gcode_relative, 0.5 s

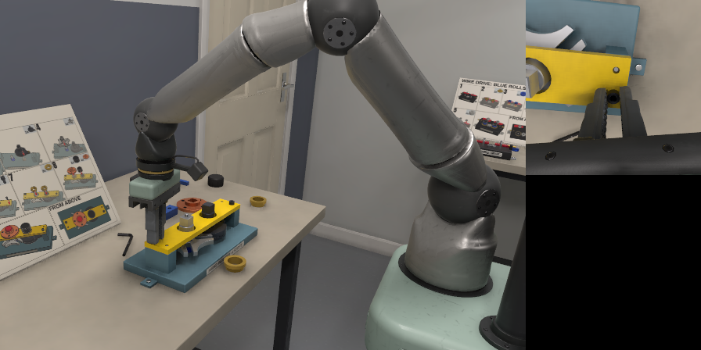R 548 193 947, -1 2 -100, -16 99 2, 13. Camera 52 833 1360, 38 -86 -33, -90 -43 8

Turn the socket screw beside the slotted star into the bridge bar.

G91 G1 X0.0 Y0.0 Z0.0 A0.1 B0.0 C-0.3 S20.5
